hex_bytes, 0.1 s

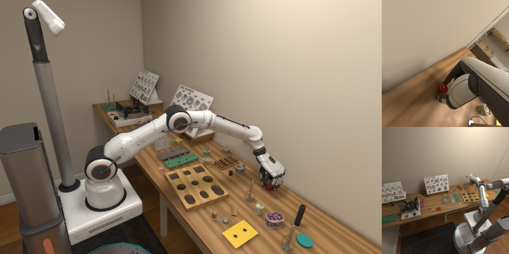R 450 724 896, 0 100 0, 82 0 -58, 13, tips 22 41 176, 22 90 178, 9 62 100, -14 57 89, -30 57 80. Base. Camera 748, 2 41 91, 100 -5 0

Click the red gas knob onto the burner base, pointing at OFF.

801801782800800800FF180080080080080080080080080080080F7F07F88087EC800800800
